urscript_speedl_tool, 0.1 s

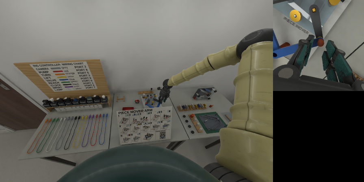R 263 736 598, -2 100 3, 89 0 46, 32. Base. Head -5 45. Camera 836, 0 71 71, 100 0 0

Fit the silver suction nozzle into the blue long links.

speedl(in_tool([0.016, -0.004, -0.060, 0.00, 0.00, 0.00]), a=5)
rq_move(183)
set_base([0.000, 0.000, 0.00])
set_head([0.00, 0.00])
